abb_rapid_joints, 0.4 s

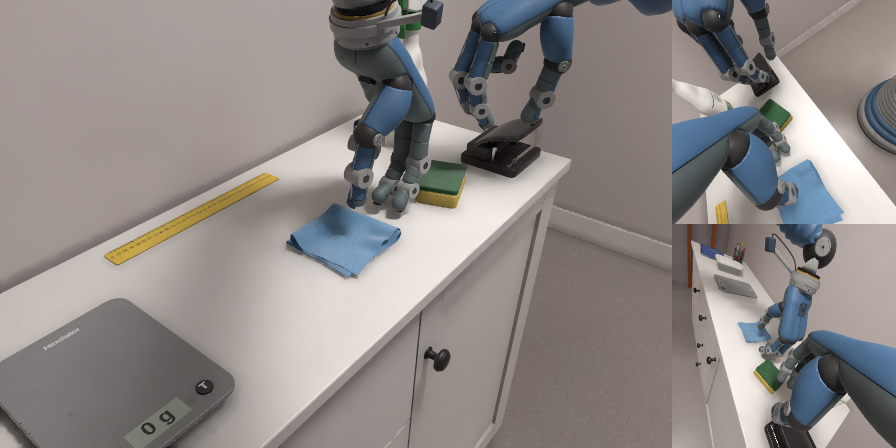R joints 137 29 15 109 -19 -6 -37, 677 -246 131, 0 0 -100, 77 64 0, 43, tips 26 40 198, 42 110 199, 11 109 200, -18 65 107. L joints 94 -1 66 46 -60 -67 -48, 762 -26 56, -1 42 -91, -1 91 42, 62, tips 27 -33 198, 43 -125 201, 11 -117 200, -19 -64 106. Torso joints 249. Camera 341 564 472, 54 -64 -55, -77 -64 -1
T_ROB_R: MoveAbsJ [136.6,28.9,15.5,108.8,-18.9,-5.7,-36.8], vmax, fine, tool0;
T_ROB_R: g_MoveTo 43.4;
T_ROB_R: Set_thumb [26.3,40.3,197.9];
T_ROB_R: Set_index [41.9,109.8,199.4];
T_ROB_R: Set_middle [11.1,109.3,199.6];
T_ROB_R: Set_ring [-18.4,64.7,106.6];
T_ROB_L: MoveAbsJ [94.5,-1.4,65.9,46.2,-60.5,-67.4,-48.2], vmax, fine, tool0;
T_ROB_L: g_MoveTo 62.2;
T_ROB_L: Set_thumb [26.6,-33.2,198.1];
T_ROB_L: Set_index [43.0,-125.0,200.8];
T_ROB_L: Set_middle [11.1,-117.4,200.1];
T_ROB_L: Set_ring [-18.6,-64.5,106.5];
Set_torso [248.7];

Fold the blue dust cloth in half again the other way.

T_ROB_R: MoveAbsJ [136.5,28.9,15.5,108.8,-19.0,-5.6,-36.8], vmax, fine, tool0;
T_ROB_R: g_MoveTo 43.7;
T_ROB_R: Set_thumb [26.3,40.4,197.9];
T_ROB_R: Set_index [42.0,110.2,199.8];
T_ROB_R: Set_middle [11.0,109.5,199.9];
T_ROB_R: Set_ring [-18.4,64.7,106.7];
T_ROB_L: MoveAbsJ [97.5,6.5,66.3,58.0,-61.3,-57.5,-31.0], vmax, fine, tool0;
T_ROB_L: g_MoveTo 58.1;
T_ROB_L: Set_thumb [26.7,-32.6,198.3];
T_ROB_L: Set_index [41.7,-116.9,200.0];
T_ROB_L: Set_middle [11.5,-118.0,200.0];
T_ROB_L: Set_ring [-18.6,-64.6,106.8];
Set_torso [249.6];
